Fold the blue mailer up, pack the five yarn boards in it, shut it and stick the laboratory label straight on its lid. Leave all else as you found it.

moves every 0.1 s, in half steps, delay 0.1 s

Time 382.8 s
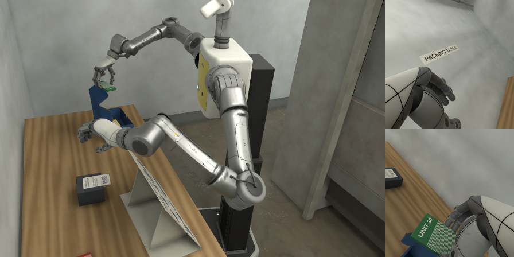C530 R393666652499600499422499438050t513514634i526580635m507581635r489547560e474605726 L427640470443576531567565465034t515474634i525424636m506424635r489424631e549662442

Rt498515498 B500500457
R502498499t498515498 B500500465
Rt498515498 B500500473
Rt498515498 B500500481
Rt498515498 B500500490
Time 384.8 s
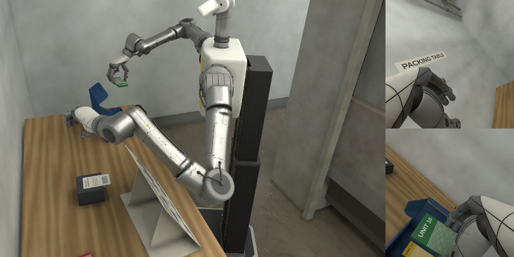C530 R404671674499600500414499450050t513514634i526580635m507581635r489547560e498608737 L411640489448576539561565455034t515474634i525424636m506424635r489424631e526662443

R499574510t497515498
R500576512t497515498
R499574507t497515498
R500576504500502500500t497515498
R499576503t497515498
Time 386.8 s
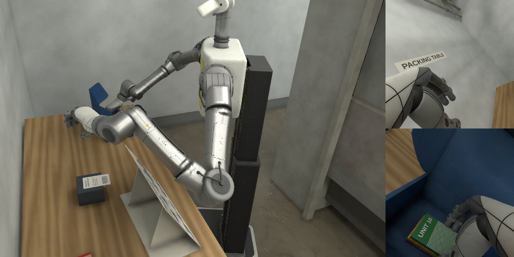C530 R393738673499600500413499452050t513514634i526580635m507581635r489547560e487652722 L411640489448576539561565455034t515474634i525424636m506424635r489424631e526662443

Rt497514498
R501504502t497514498
Rt497515498
Rt497515498
Rt497511499i499496499m500496499
R504502503t499504500i500499500m500499500
R504500503t500499500i500501500m500501500
R504498503
R503494501t500499500i500501500m500501500
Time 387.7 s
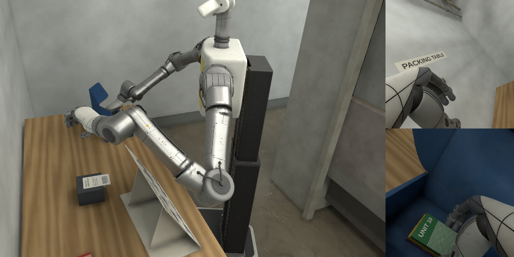C530 R392739674499600500413499452052t512513634i526581635m507581635r489547560e487653721 L411640489448576539561565455034t515474634i525424636m506424635r489424631e526662443

R503476501t500499500i500501500
R505454502t500497500i500503500m500503500
R507430505t499494500i500508500m500508500r500499503
R512416505t499496500i500509500m500508500r500499506
R517410506t500499500m500506500r500499506
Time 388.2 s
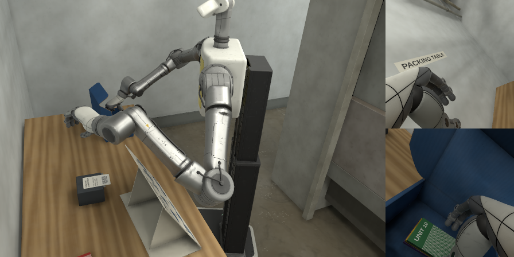C530 R393732674499600500412499452057t512510634i526584635m507584635r489547560e488648725 L411640489448576539561565455034t515474634i525424636m506424635r489424631e526662443

R524412507499500498500t500502500i499503500r500499506
R533414507t500503500r500498505
R539414504
R538414502r500499502
R531412499
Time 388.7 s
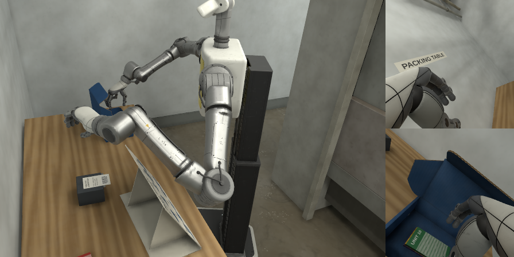C530 R400708676499600500412499452066t512510634i525592635m507591635r489544570e494633733 L411640489448576539561565455034t515474634i525424636m506424635r489424631e526662443

R523410501
R519408501
R514408501e509430509
R511410499
R507416501
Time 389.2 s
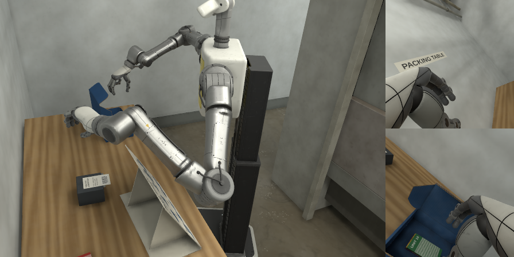C530 R405684676499600500412499452065t512510634i525592635m507591635r489543571e499616737 L411640489448576539561565455034t515474634i525424636m506424635r489424631e526662443

R505424502
R504438503
R505454502
R505476502
R503490501
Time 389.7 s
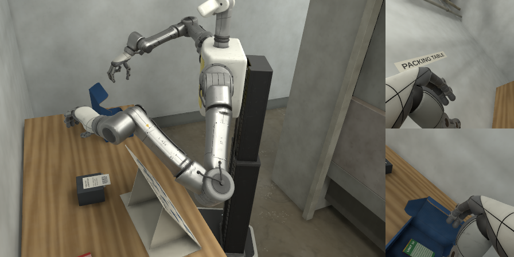C530 R406667676499600500412499452065t512510634i525592635m507591635r489543571e501604737 L411640489448576539561565455034t515474634i525424636m506424635r489424631e526661443

hold
hold
hold
B500500503
B500500510
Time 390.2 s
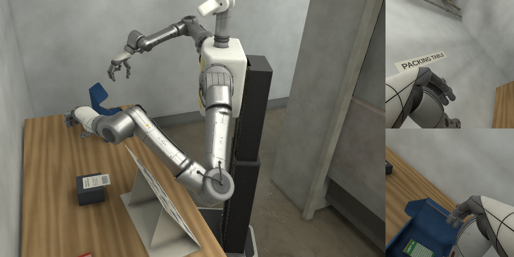C530 R406666676499600500412499452065t512510634i525592635m507591635r489543571e501604737 L411640489448576539561565455034t515474634i525424636m506424635r489424631e526661443

B500500517
B500500524
B500500531
B500500537
B500500544
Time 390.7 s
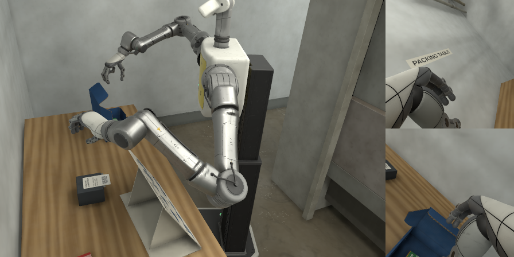C530 R399666664499600500417499445065t512510634i525592635m507591635r489543571e491604734 L420640478445576535565565461034t515474634i525424636m506424635r489424631e536661442

B500500550
B500500556
B500500561
B500500566
B500500571
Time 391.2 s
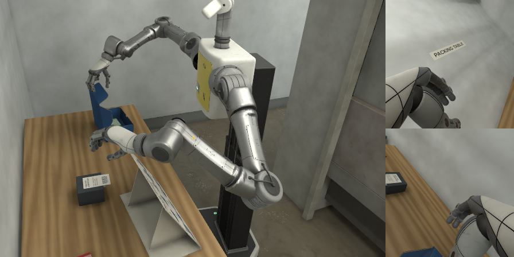C530 R387666633500600500429499429065t512510634i525592635m507591635r489543571e464604721 L443640455439576523571565474034t515474634i525424636m506424635r489424631e563661442

B500500575
B500500579
B500500582
B500500584
B500500585
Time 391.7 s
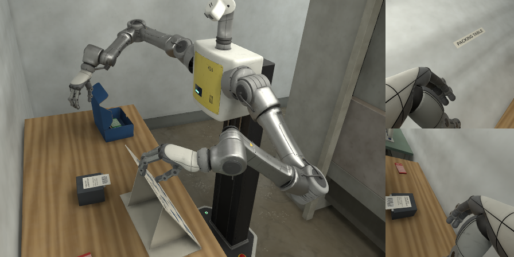C530 R380666591500600500449499414065t512510634i525592635m507592635r489543571e430604692 L479640433435576507575565493034t515474634i525424636m506424635r489424631e601661452

B500500587
B500500588
B500500588
B500500587
B500500586
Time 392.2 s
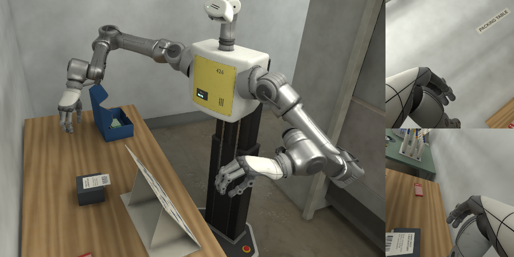C530 R388666533500600500482500402065t512510634i525592635m507592635r489543571e403604650 L536640419437576484573565519034t515474634i525424636m506424635r489424631e640661476

B500500583
B500500582
B500500579
B500500576
B500500571
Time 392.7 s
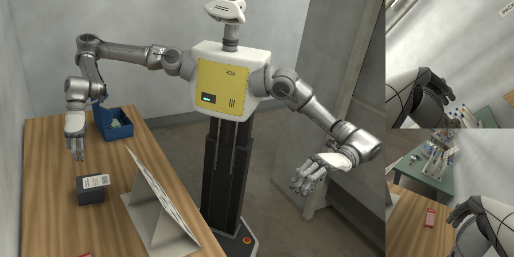C530 R411666488500600500512500401065t512510634i525592635m507592635r489543571e390604604 L586640423444576466564565540034t515474634i525424636m506424635r489424631e669661509

B500500567
B500500562
B500500557
B500500551
B500500544
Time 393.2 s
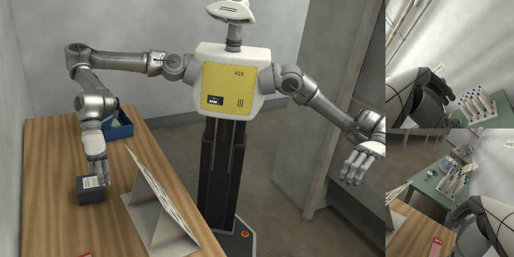C530 R437666460500600500534500406065t512510634i525592635m507592635r489543571e390604566 L622640436453576454553565554034t515474634i525424636m506424635r489424631e684661540

B500500538
B500500532
R499500503 B500500525
B500500518
B500500511
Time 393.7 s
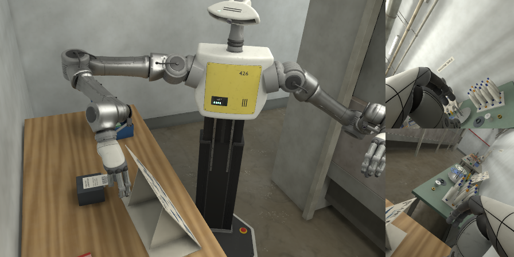C530 R452666448500600499545500411065t512510634i525592635m507592635r489543571e394604545 L639640445459576449547565559034t515474634i525424636m506424635r489424631e688662558

hold
hold
hold
hold
hold
R497498502500506500500
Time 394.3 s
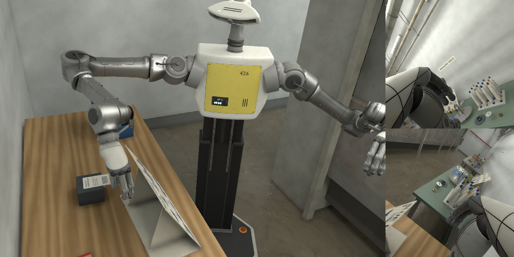C530 R454666446500600499547499412065t512510634i525592635m507591635r489543571e395604542 L641640447460576448546565560034t515474634i525424636m506424635r489424631e689661561

R489498502500514500500
R484500500500520500500
R482504497500524500500
R480506498498526501500
R480508498498528501500
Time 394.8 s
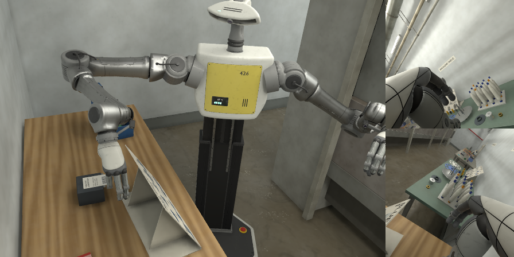C530 R451666445500600500534500406065t512510634i525592635m507592635r489543571e394605543 L641640447460576448546565560034t515474634i525424636m506424635r489424631e689661561

R480512498500528500500
R482516497500528500500
R481518495498526501500
R482520497498526501500
R480522498500528500500
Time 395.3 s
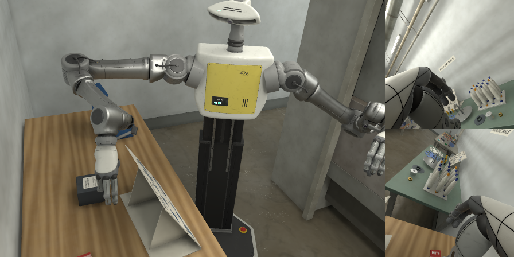C530 R446670444500600499510499400065t512510634i525592635m507592635r489543571e394608543 L641640447460576449546565560034t515474634i525424636m506424635r489424631e689661561

R479524496500528500500
R481524495501526502500
R483524494499526503500
R484528493498528501500
R483530494500528500500
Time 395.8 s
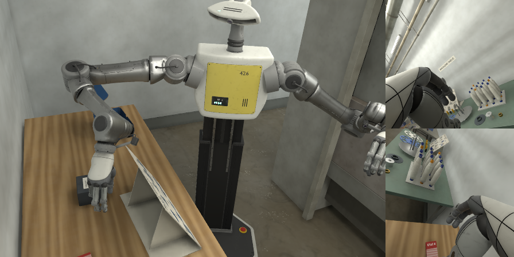C530 R441676442500600499485499401065t512510634i525592635m507592635r489543571e395615541 L641640447460576449546565560034t515474634i525424636m506424635r489424631e689661561

R482532497500528500500
R482532497499528503500
R483534494499526503500
R483536494500526500500
R483538494500528500500e512532481
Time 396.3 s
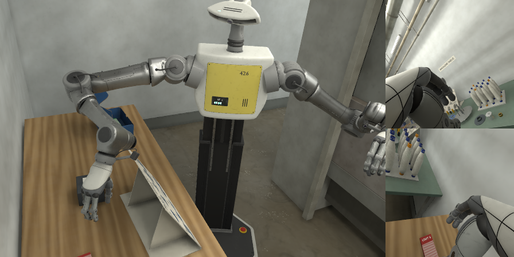C530 R437685440499600499461499408065t512510634i525592635m507591635r489543571e397624538 L641640447460576449546565560034t515474634i525424636m506424635r489424631e689661561

R484540496500528500500
R484540493498526501500
R483544494499526503500
R484542496501528502500
R485542495500528500500
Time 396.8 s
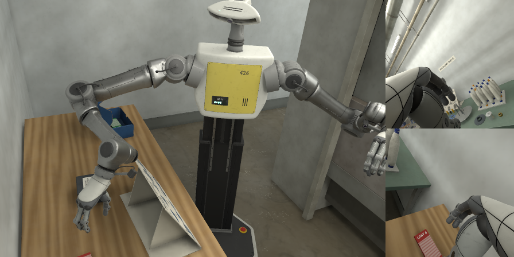C530 R432696438499600499439499420065t512510634i525592635m507592635r489543571e400633534 L641640447460576449546565560034t515474634i525424636m506424635r489424631e689661561

R484544493498528501500
R482546492498528501500
R483548494500528500500
R484548496500526500500e522534478
R485548495499526503500e522532478
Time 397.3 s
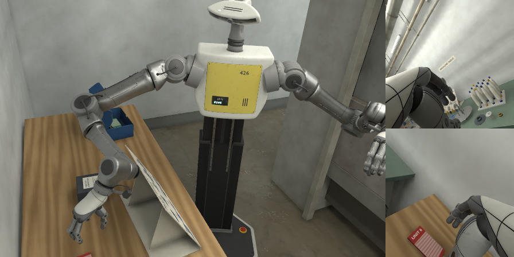C530 R428708435500600500421500439065t512510634i525592635m507592635r489543571e405644530 L641640447460576449546565560034t515474634i525424636m506424635r489424631e689661561

R484550493499524503500
R484558493
R484568493500504500500
R485576495
R485574495
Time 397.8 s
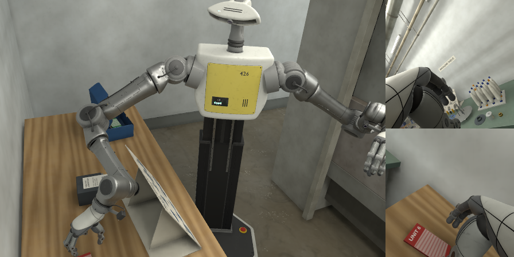C530 R424724433499600500412500452065t512510634i525592635m507592635r489543571e411653526 L641640447460576449546565560034t515474634i525424636m506424635r489424631e689662561

R488562495
R493544495e518518492
R497522499
hold
hold
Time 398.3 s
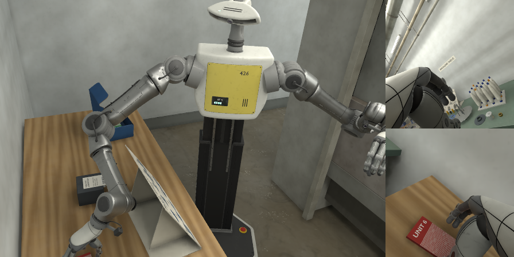C530 R421738431499600500412499452065t512510634i525592635m507592635r489543571e416659525 L641640447460576449546565560034t515474634i525424636m506424635r489424631e689661561

R499498503
hold
R500504500
R500508500
R501514497
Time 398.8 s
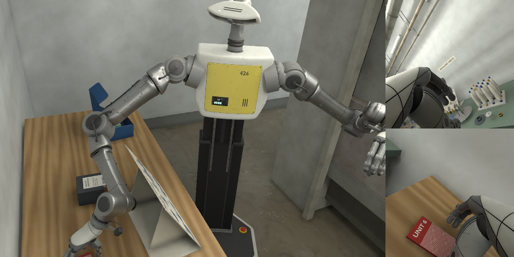C530 R421738431499600500412499452065t512510634i525592635m507592635r489543571e416659525 L641640447460576449546565560034t515474634i525424636m506424635r489424631e689661561

R501516497
R501518497
R499520498
R499518498
R501514497
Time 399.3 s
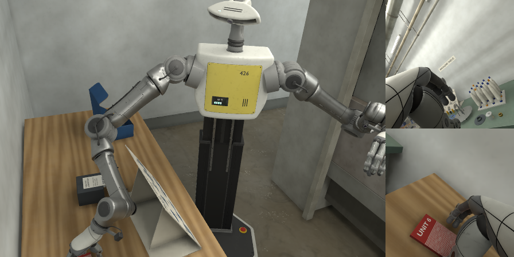C530 R421743430499600500412499452065t512510634i525592635m507592635r489543571e418662523 L641640447460576449546565560034t515474634i525424636m506424635r489424631e689661561

R501510497
R500508500
R498504501498500501500
R499502503
hold
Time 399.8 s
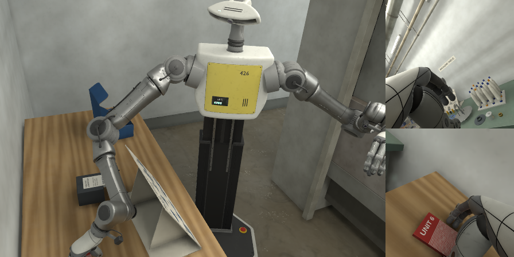C530 R421746430499600500412499452066t512510634i525592635m507591635r489543571e420664523 L641640447460576448546565560034t515474634i525424636m506424635r489424631e689661561

hold
Rt500502500i500498500m500498500
Rt501506500i500495500m500495500
Rt501509500i500491500m500492500
Rt502512500i500490500m500490500
Rt500504500i500499500m500499500
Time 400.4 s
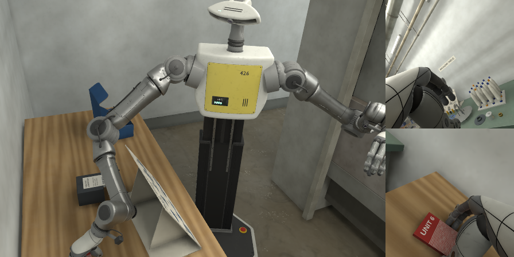C530 R421746430499600500413499452058t512512634i525587635m507587635r489543571e420664523 L641640447460576448546565560034t515474634i525424636m506424635r489424631e689661561

Rt500509500i500498500m500498500r500500498
Rt501514499i500496500m500496499r500500497
Rt501514499r500500497
Rt501515498i500494499m500494499r500500497
Rt501515498i499493499m500493499r500500497
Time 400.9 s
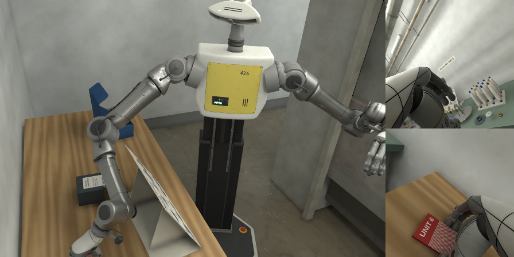C530 R421746430499600500412499452051t513516634i526583636m507583635r489543568e420664523 L641640447460576448546565560034t515474634i525424636m506424635r489424631e689661561

Rt501515498r500500497
Rt501515498r500500497
R497498502t501515498r500501497
R497494502t501515498r500501497
R498488501t501515498
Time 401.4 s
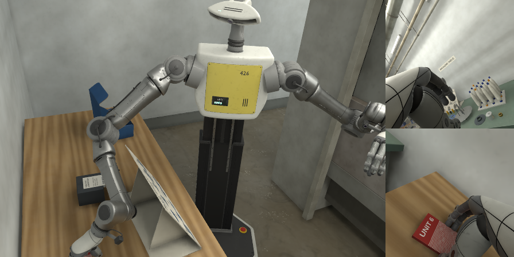C530 R421746430499600500412499452050t513516634i525582635m507583635r489544563e420664523 L641640447460576449546565560034t515474634i525424636m506424635r489424631e689661561

R499484503t501515498r500501498
R500478504t501515498
R500476504t501515498r500502499
R499484503t501515498
Rt501515498
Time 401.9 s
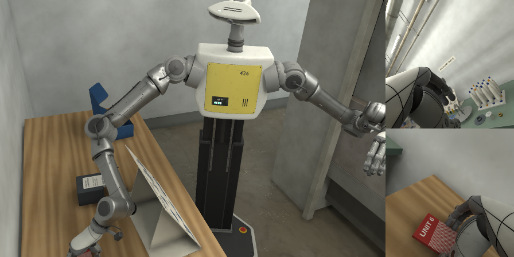C530 R421741430499600499412499452050t513516634i525582636m507583635r489546560e418662524 L641640447460576448546565560034t515474634i525424636m506424635r489424631e689661561

Rt501515498
Rt501515498
R501494502t501515498
R499478503t501515498e493486495
R498458501t501515498e485476497
R501436502t501515498e478468499
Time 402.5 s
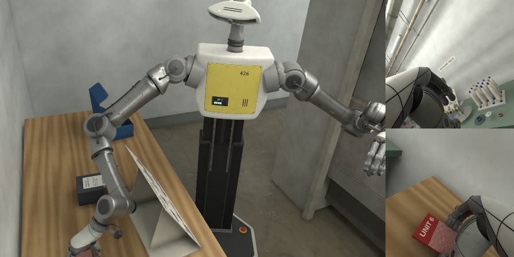C530 R421738430499600499412498452050t513516634i525582636m507583635r489547560e417660524 L641640447460576449546565560034t515474634i525424636m506424635r489424631e689661561

R504424502t501515498e478464499
R505418501t501515498e480462498
R505418501t500515498e482462497
R507420500502496499500t500515498m499493498
R511422498502494499500t500515498
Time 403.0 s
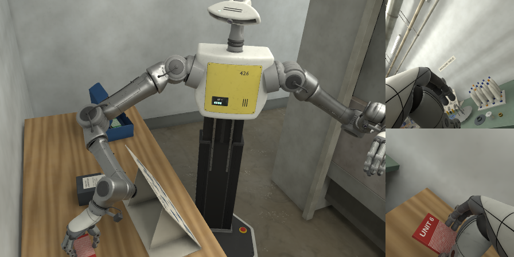C530 R422719430499600499413498451050t513516634i525582636m507583635r489547560e411651524 L641640447460576449546565560034t515474634i525424636m506424635r489424631e689661561

R517422497502488499500t500515498
R523420496500482500500t500515498
R529418495500480500500t500515498e487458494
R535420496502480499500t500515498e490458490
R541422495502480499500t500515498e495462487
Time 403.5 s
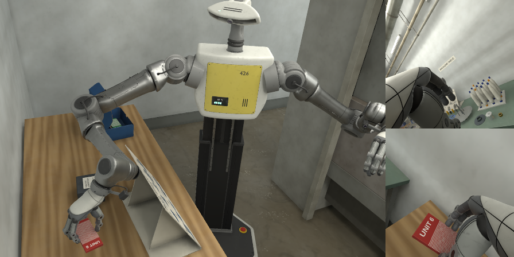C530 R427700429499600499419498441050t513516634i525582636m507583635r489547560e407641524 L641640447460576449546565560034t515474634i525424636m506424635r489424631e689661561

R543426494502480499500t500515498e498468485
R544428493500480500500t500515498e501470481
R544434493502480499500t500515498
R549436492501478497500t500515498
R553440492499478498500t500515498
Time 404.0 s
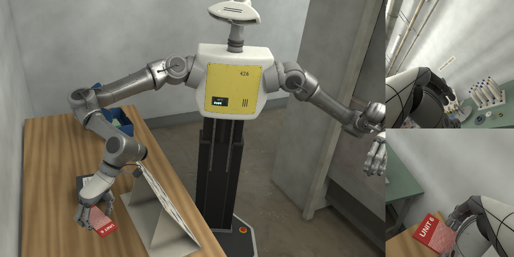C530 R440680426499600499432499426050t513516634i525582636m507583635r489547560e406632521 L641640447460576449546565560034t515474634i525424636m506424635r489424631e689662561

R556442493500478500500t500515498
R557446490500478500500t500515498
R558452489500478500500t500515498
R555460491500482500500t499515498
R544470495501486497500t499515498
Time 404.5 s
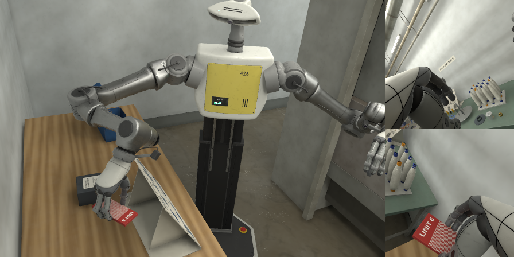C530 R453667424499600499447499415050t513516634i525582636m507583635r489547560e408628514 L641640447460576449546565560034t515474634i525424636m506424635r489424631e689662561

R533478497501490497500t499515498
R518488499499494498500t499515498
R505494501t499515498e503494494
Rt499515498
R498498504500500500500t499515498
